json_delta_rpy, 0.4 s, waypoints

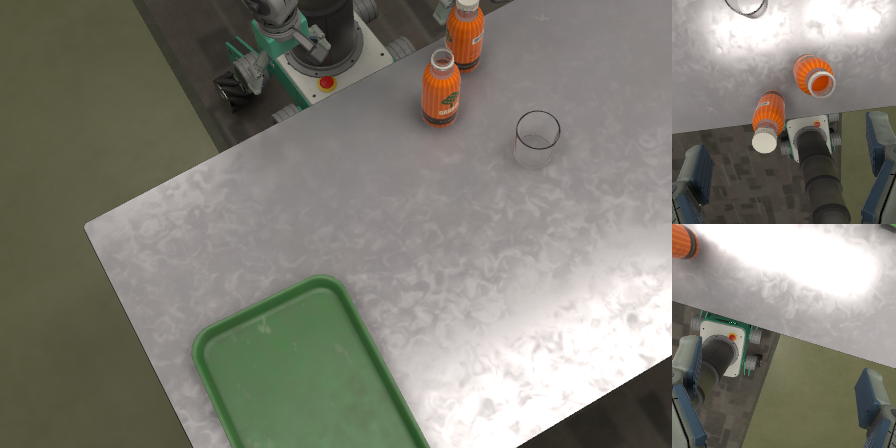R 395 -264 1048, 4 1 -100, 2 -100 -1, 116. L 471 52 1061, 0 0 -100, 0 -100 0, 116. Camera 1226 -614 2465, -36 17 -92, 55 83 -6

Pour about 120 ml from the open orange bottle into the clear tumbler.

{"right": {"position": {"x": 12.0, "y": 30.8, "z": -38.6}, "rotation": {"roll": 2.1, "pitch": -7.1, "yaw": 3.2}, "grip": 0.97}, "left": {"position": {"x": 0.1, "y": 0.2, "z": 0.2}, "rotation": {"roll": -0.1, "pitch": 0.0, "yaw": 0.0}}}
